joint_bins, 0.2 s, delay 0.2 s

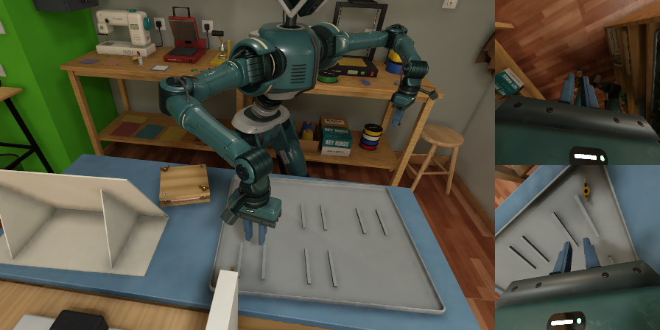R joints 104 87 -113 86 -88 77 69, 397 -561 76, 7 1 -100, -94 -33 -7, 22. L joints 102 56 -107 113 -87 81 56, 420 241 107, 0 0 -100, 0 -100 0, 14. Torso joints 373. Base. Camera 686 -910 620, -55 59 -59, 72 69 3

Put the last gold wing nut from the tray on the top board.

123 124 127 114 132 126 122 52 128 128 128 128 128 128 128 21 128 128 128 128
